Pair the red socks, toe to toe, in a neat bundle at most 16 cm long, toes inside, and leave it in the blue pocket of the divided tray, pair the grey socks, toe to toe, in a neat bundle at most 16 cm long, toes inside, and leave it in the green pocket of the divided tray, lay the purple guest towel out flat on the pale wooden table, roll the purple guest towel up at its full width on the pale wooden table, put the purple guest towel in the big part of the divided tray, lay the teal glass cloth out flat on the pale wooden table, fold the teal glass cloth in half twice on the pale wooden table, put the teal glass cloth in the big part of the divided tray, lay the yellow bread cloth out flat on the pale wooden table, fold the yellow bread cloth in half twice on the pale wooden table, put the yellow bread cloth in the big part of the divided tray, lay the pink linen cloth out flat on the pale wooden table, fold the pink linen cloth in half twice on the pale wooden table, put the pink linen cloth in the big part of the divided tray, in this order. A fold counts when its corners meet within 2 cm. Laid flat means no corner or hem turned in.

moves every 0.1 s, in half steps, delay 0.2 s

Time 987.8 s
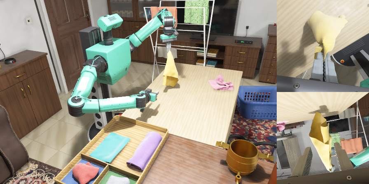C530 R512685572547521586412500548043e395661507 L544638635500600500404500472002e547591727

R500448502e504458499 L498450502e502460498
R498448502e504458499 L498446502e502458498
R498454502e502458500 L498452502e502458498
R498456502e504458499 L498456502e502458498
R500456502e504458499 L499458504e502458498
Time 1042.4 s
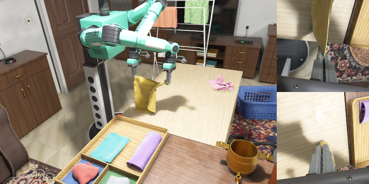C530 R532659545489597480453477415002e458571525 L478660575490597480453477415002e529554649

R521538541493500504500 L522540544493500504500
R521540541492500502500 L521542542493500504500
R522540538492500502500 L519542543495500503500e542536524
R522540538493498504500 L517544543495500503500e544540525
R523540540495500503500 L518546545493500504500e533532522
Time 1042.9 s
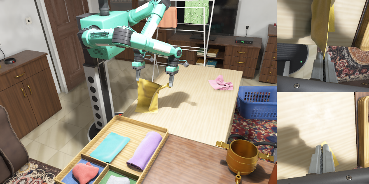C530 R538670555486596474454470416002e470577533 L484671585487596474453471417002e536557654

R519542543495500503500 L517544543493500504500e525524519
R517542541493500504500 L517542541493500504500e529530522
R519542541493500504500 L517540541493500504500e534538527
R521544542493500504500 L517540541493500504500
R521542541492500502500 L519540539495500503500
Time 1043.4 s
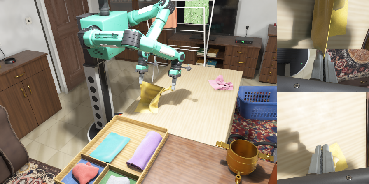C530 R543682565483593469455464418002e482585543 L489683596483593468454464419002e544565660

R519540539492498502500 L519542539495500503500
R517538539493498504500 L519542539493500504500
R517538541493500504500 L519542541493500504500
R517538541495500503500 L519540541493500504500
R517538541495500503500 L521540541493500504500e531554557
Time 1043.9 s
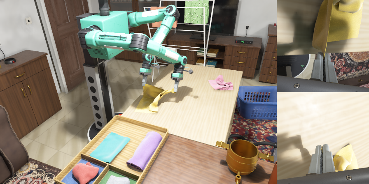C530 R549693575480591463457458421002e491594556 L495694605480591463456458421002e555581672

R517538543493500504500 L521538542493500504500
R522536546492500502500 L521534542493500504500
R524536544492500502500e517566562 L522534544495498503500
R525536542492498502500e513578563 L522532544495500503500
R523538540493498504500e509578570 L519534543493500504500
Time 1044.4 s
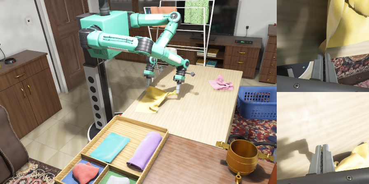C530 R555703586477588458458452423002e497607571 L501704616477588457457452423002e563595689

R523536542495500503500e509568582 L519536543493500504500
R518528537494500501500e505556571 L516530537495500503500
R510516529e501544553 L512520528
R503508512e498528529 L505510513498500500500
R498502500500500500500e499514516
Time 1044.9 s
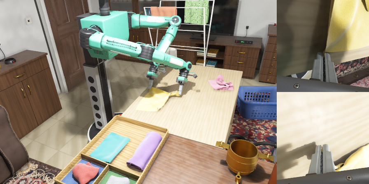C530 R561711596475585453459447426002e499622587 L506712626475585453459447426002e565604704

L498500498
hold
hold
hold
R496492501500500500514
R498488502500502500521
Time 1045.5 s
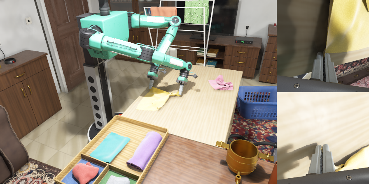C530 R561712597475585453459447426002e499623588 L506712627475585453459447426002e565604705

R511484512505502497500
R521478522511500494504
R516462517518500490500
R504448507522500487500
R494430493524500487500
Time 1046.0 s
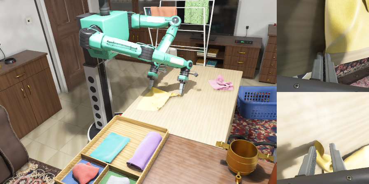C530 R564708600477588458458452423027e499619586 L506712627475585453459447426002e565604705

R489420488526500486505
R484428481524500489500
R477444476521500493500
R466454477518502496500
R460456474516502497503
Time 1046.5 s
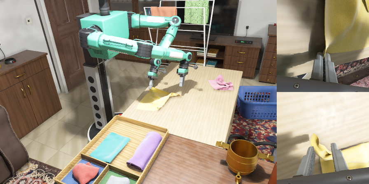C530 R562691597487596477454474415032e494606562 L506712627475585453459447426002e565604705

R444460469516500497500
R433462463516500499500
R421466457514502499500
R417470456514502499504
R410476454516500499500
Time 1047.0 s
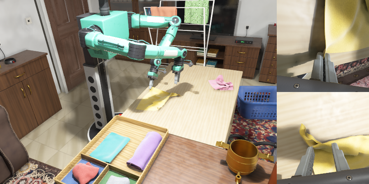C530 R549681590490599491453487413035e480600541 L506712627475585453459447426002e565604705

R406482451514500499500
R415488457512502499500
R435494471508502500500
R464498485504500501500
R487500497502500502504
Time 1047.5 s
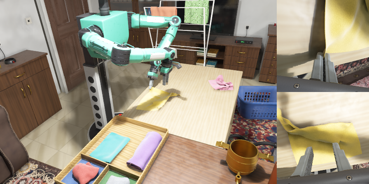C530 R528676578493600503452499413039e459598522 L506712627475585453459447426002e565604705

hold
R498500502500500500500
R498498500500500500497
hold
hold
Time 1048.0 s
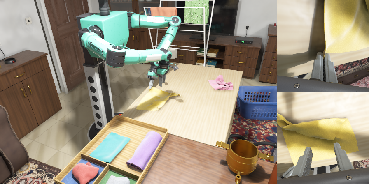C530 R525677577492600504452500413043e457599521 L506712627475585453459447426002e565604705

hold
R494510501500496500500
R488524501500494500504
R482542502500492500500
R480552500500490500500
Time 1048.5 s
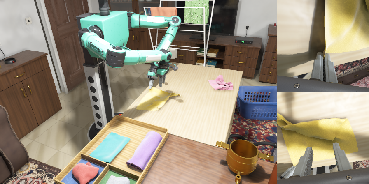C530 R524679577492600504453500412044e457600521 L506712627475585453459447426002e565604705

R478556501500486500500
R478556501500486500505
R476556503500488500500
R476556503500488500500e501524504
R480546504500490500500
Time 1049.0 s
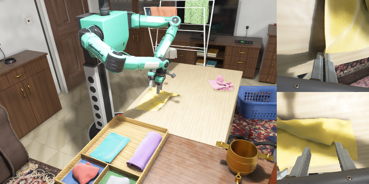C530 R519693577491600504463500407049e456607521 L506712627475585453459447426002e565604705

R488532503500492500500
R494516501
R496504501500500500504
hold
hold
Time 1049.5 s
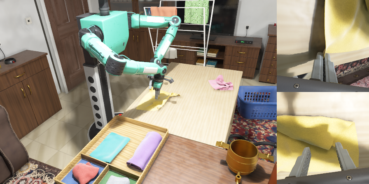C530 R516701577491600503468500405052e456610521 L506712627475585453459447426002e565604705

R498498502500500500497
hold
hold
hold
R495518503499500494500
R493538506496500489496
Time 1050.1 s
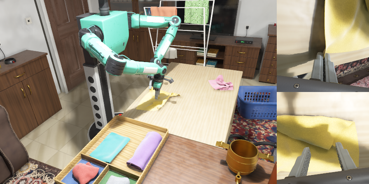C530 R516701577490599503468500405050e456610521 L506712627475585453459447426002e565604705

R491550508495500487500
R493548508495500487500
R495530505498500490500
hold
R498500500
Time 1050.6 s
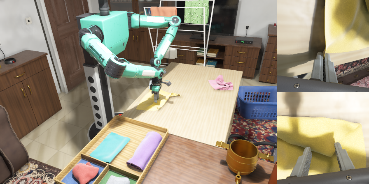C530 R515711579499600500468500405046e454616522 L506712627475585453459447426002e565604705

hold
hold
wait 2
R500502502
R500506502
R499508504
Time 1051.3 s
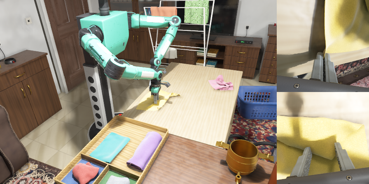C530 R515712579501600500468500405046e454616522 L506712627475585453459447426002e565604705

R498508502
R498508502
R500508502
R501508504
R500508502
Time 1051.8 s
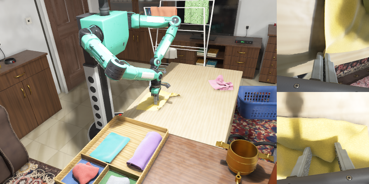C530 R515715579501600500468500405046e455618522 L506712627475585453459447426002e565604705

R498508502
hold
R498498500
hold
hold
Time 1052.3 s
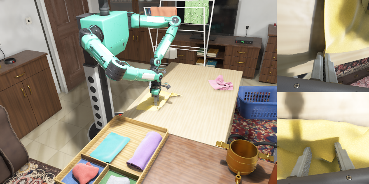C530 R515716579501600500468500405046e455619523 L506712627475585453459447426002e565604705

R498498502
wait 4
R498500500
R496502499
R496504499
hold
R498502500498502500494
hold
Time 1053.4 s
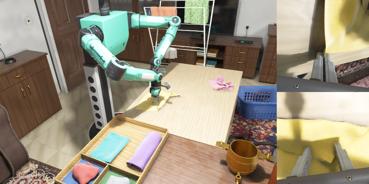C530 R515716579501600500468501405046e455619523 L506712627475585453459447426002e565604705

R498504500500500500497
R498502500500500500490
R496502499500500502496
hold
R498502500498500500493
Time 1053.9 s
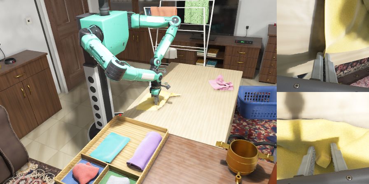C530 R515716579501600500468500405033e455619523 L506712627475585453459447426002e565604705

hold
hold
hold
R498502498500500500493
hold
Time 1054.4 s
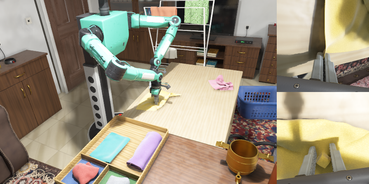C530 R515716579500600500468500405026e455619523 L506712627475585453459447426002e565604705

R496502501500500500494
hold
R498502500500500500497
hold
R498502500500500500497
